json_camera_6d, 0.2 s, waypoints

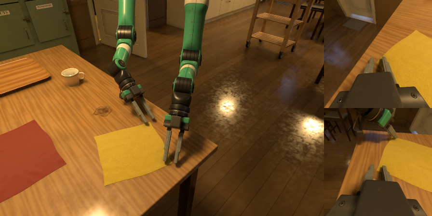R -54 41 841, 53 84 -13, -76 41 -51, 24. L 28 163 686, -18 97 -17, -97 -15 20, 24. Base. Camera 570, 0 -79 -62
{"right": {"position": [-0.054, 0.041, 0.841], "rotation": [0.374, -0.370, -0.851, -0.759, 0.406, -0.510], "gripper": 0.024}, "left": {"position": [0.028, 0.163, 0.686], "rotation": [-0.168, -0.199, -0.965, -0.968, -0.150, 0.200], "gripper": 0.024}, "base": [0.000, 0.000, 0.000]}

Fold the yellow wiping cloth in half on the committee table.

{"right": {"position": [-0.056, 0.050, 0.850], "rotation": [0.385, -0.350, -0.854, -0.759, 0.407, -0.508], "gripper": 0.024}, "left": {"position": [0.028, 0.171, 0.696], "rotation": [-0.169, -0.175, -0.970, -0.968, -0.153, 0.197], "gripper": 0.024}, "base": [0.000, 0.000, 0.000]}
